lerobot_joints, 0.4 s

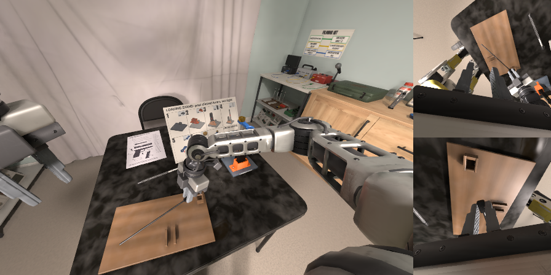R joints 70 35 -91 106 -100 71 143, 384 -63 822, -7 25 -97, -96 -27 0, 13. L joints 111 48 -82 121 -66 102 -58, 330 159 1089, 0 0 -100, 71 -71 0, 32. Torso joints 398. Base. Camera 120 -32 1284, 74 -29 -61, -36 -93 0
{"right_j1.pos": 70.5, "right_j2.pos": 35.5, "right_j3.pos": -90.8, "right_j4.pos": 105.6, "right_j5.pos": -100.1, "right_j6.pos": 70.5, "right_j7.pos": 143.5, "right_grip.pos": 12, "left_j1.pos": 110.6, "left_j2.pos": 47.6, "left_j3.pos": -82.2, "left_j4.pos": 121.2, "left_j5.pos": -65.6, "left_j6.pos": 101.8, "left_j7.pos": -58.0, "left_grip.pos": 29, "t1.pos": 397.8, "forward.pos": 0.0, "left.pos": 0.0, "turn_left.pos": 0.0}

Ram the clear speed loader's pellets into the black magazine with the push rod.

{"right_j1.pos": 77.2, "right_j2.pos": 32.7, "right_j3.pos": -87.2, "right_j4.pos": 103.7, "right_j5.pos": -89.3, "right_j6.pos": 79.9, "right_j7.pos": 125.4, "right_grip.pos": 0, "left_j1.pos": 110.1, "left_j2.pos": 56.6, "left_j3.pos": -88.4, "left_j4.pos": 127.2, "left_j5.pos": -70.0, "left_j6.pos": 97.6, "left_j7.pos": -31.1, "left_grip.pos": 29, "t1.pos": 397.6, "forward.pos": 0.2, "left.pos": 0.0, "turn_left.pos": 0.0}
